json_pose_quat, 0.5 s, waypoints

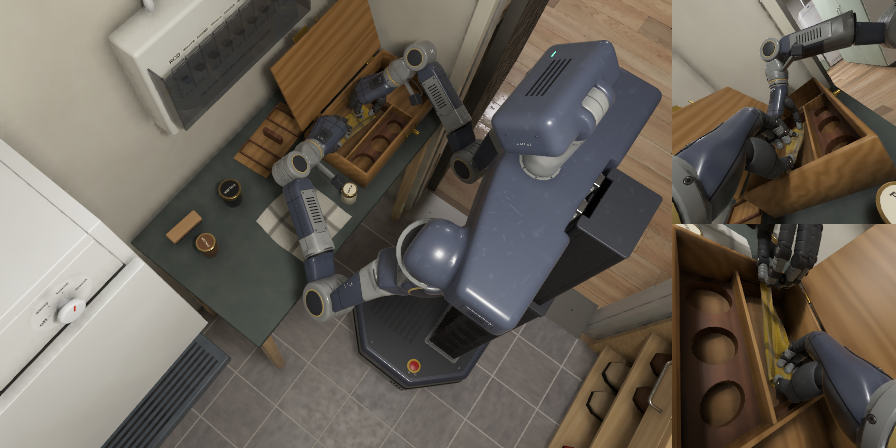R 469 -187 873, 2 2 -100, 67 74 3, 11, tips 16 37 122, 22 63 125, 4 61 125, -13 62 122, -27 64 109. L 452 -44 937, 4 -47 -88, -7 88 -47, 16, tips 15 -31 125, 21 -62 125, 4 -62 125, -13 -63 121, -27 -65 109. Base. Camera 65 541 2120, 20 -30 -93, -79 -61 3
{"right": {"position": [0.469, -0.187, 0.873], "rotation": [0.006, 0.359, 0.933, 0.015], "gripper": 0.011, "thumb": [0.016, 0.037, 0.122], "index": [0.022, 0.063, 0.125], "middle": [0.004, 0.061, 0.125], "ring": [-0.013, 0.062, 0.122], "little": [-0.027, 0.064, 0.109]}, "left": {"position": [0.452, -0.044, 0.937], "rotation": [0.009, -0.039, 0.969, -0.243], "gripper": 0.016, "thumb": [0.015, -0.031, 0.125], "index": [0.021, -0.062, 0.125], "middle": [0.004, -0.062, 0.125], "ring": [-0.013, -0.063, 0.121], "little": [-0.027, -0.065, 0.109]}, "base": [0.000, 0.000, 0.000]}

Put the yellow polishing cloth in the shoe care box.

{"right": {"position": [0.468, -0.190, 0.864], "rotation": [0.003, 0.360, 0.933, 0.010], "gripper": 0.016, "thumb": [0.015, 0.031, 0.124], "index": [0.021, 0.063, 0.125], "middle": [0.004, 0.063, 0.125], "ring": [-0.013, 0.063, 0.122], "little": [-0.027, 0.065, 0.109]}, "left": {"position": [0.453, -0.040, 0.948], "rotation": [0.012, -0.040, 0.957, -0.289], "gripper": 0.025, "thumb": [0.014, -0.021, 0.126], "middle": [0.004, -0.061, 0.125]}}
